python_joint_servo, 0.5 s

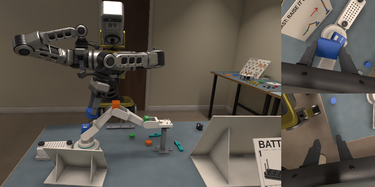R joints 113 49 -65 140 -47 104 13, 208 -162 327, 0 0 -100, 100 -6 0, 35. L joints 99 2 -94 61 -77 74 -12, 533 -83 225, 11 -29 -95, -94 -34 -1, 47. Torso joints 473. Base. Camera 1268 3 513, -95 14 -28, 14 99 4
right.servo_j([1.971, 0.861, -1.129, 2.438, -0.815, 1.810, 0.224])
right.gripper.move(0.035)
left.servo_j([1.736, 0.037, -1.643, 1.072, -1.343, 1.283, -0.206])
left.gripper.move(0.047)
torso.move(0.473)
base.move(0.000, 0.000, 0.000)

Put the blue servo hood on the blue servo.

right.servo_j([1.971, 0.863, -1.128, 2.439, -0.815, 1.809, 0.223])
left.servo_j([1.639, -0.088, -1.655, 0.971, -1.337, 1.319, -0.526])
left.gripper.move(0.037)
